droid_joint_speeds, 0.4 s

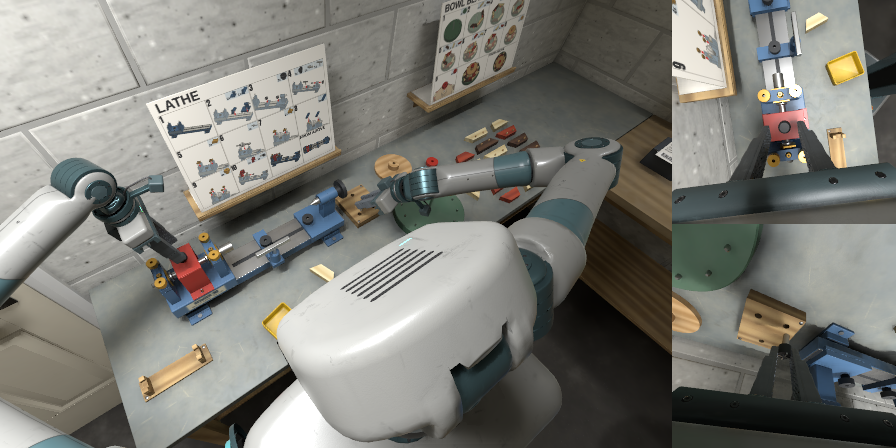R joints 59 79 -87 127 -145 41 53, 550 -374 95, 61 20 -76, -31 95 0, 20. L joints 85 40 -78 106 93 -89 -24, 589 147 244, 0 -21 -98, -100 0 0, 45. Torso joints 804. Base. Camera 49 83 926, 47 -34 -82, -57 -82 1

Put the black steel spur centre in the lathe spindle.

[0.20, 0.08, 0.18, 0.24, 0.59, 0.39, 0.12, 1.00, 0.05, 0.05, 0.01, 0.10, 0.03, -0.07, 0.13, 0.65, 0.000, 0.000, 0.000, 0.000]
